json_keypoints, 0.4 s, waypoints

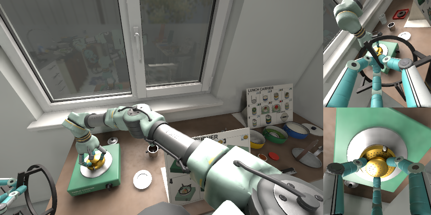R 604 12 110, 0 0 -100, 49 87 0, 46, tips 0 -32 146, 28 14 146, -26 15 146. L 455 187 308, 37 -82 -43, -91 -41 0, 0, tips 0 11 146, 4 -4 145, -6 -4 145. Base. Head -34 35. Camera 98 -46 698, 67 -46 -58, -56 -83 0
{"right": {"points": [603.5, 12.4, 230.2, 587.6, -16.4, 110.2, 619.8, 41.3, 110.3], "thumb": [0.0, -32.0, 146.2], "index": [27.7, 14.4, 146.0], "middle": [-26.0, 14.6, 146.0]}, "left": {"points": [411.0, 285.7, 359.9, 446.2, 182.8, 308.1, 464.5, 191.1, 308.1], "thumb": [0.0, 11.4, 145.8], "index": [3.7, -4.3, 144.9], "middle": [-5.8, -4.0, 144.8]}, "base": [0.0, 0.0, 0.000], "head": [-0.599, 0.619]}

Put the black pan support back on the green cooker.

{"right": {"points": [602.7, 12.0, 253.6, 578.3, -33.3, 133.9, 627.9, 55.4, 133.4], "thumb": [0.0, -47.0, 146.3], "index": [42.4, 25.0, 145.9], "middle": [-42.7, 25.2, 145.9]}, "left": {"points": [412.8, 284.5, 360.3, 433.8, 175.4, 308.2, 480.5, 196.4, 308.2], "thumb": [0.0, -15.3, 128.0], "index": [-24.5, 13.7, 116.5], "middle": [23.4, 13.9, 117.3]}, "base": [0.0, -0.1, 0.000], "head": [-0.597, 0.619]}
